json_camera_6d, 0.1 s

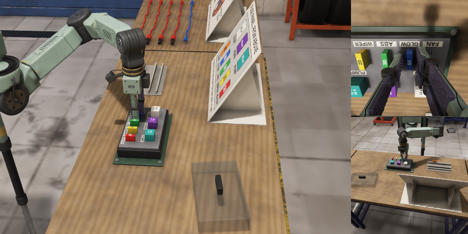R -123 -14 1424, 2 82 58, 10 -57 81, 22. Base. Camera 1757, -2 -82 -58
{"arm": {"position": [-0.123, -0.014, 1.424], "rotation": [-0.995, -0.042, 0.091, 0.099, -0.575, 0.812], "gripper": 0.022}, "base": [0.000, 0.000, 0.000]}

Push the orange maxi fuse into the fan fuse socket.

{"arm": {"position": [-0.123, -0.015, 1.424], "rotation": [-0.995, -0.043, 0.092, 0.100, -0.575, 0.812], "gripper": 0.024}, "base": [0.000, 0.000, 0.000]}
